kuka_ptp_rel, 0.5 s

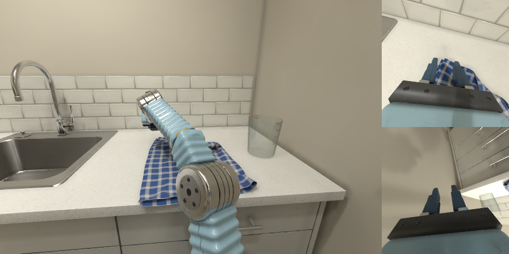R joints -36 10 35 83 -23 69 16, 306 139 990, 37 53 -76, -82 58 0, 30. L joints 100 3 -25 53 38 58 150, -108 807 994, -4 81 -58, 100 5 0, 38. Torso joints 254. Camera -21 95 1204, 9 95 -29, 100 -9 0

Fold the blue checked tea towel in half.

R: PTP_REL {A1 0.03, A2 -0.05, A3 -0.01, A4 0.05, A5 0.04, A6 -0.03, A7 -0.03}
L: PTP_REL {A1 -2.34, A2 0.89, A3 1.56, A4 9.37, A5 3.45, A6 -12.63, A7 -6.36}
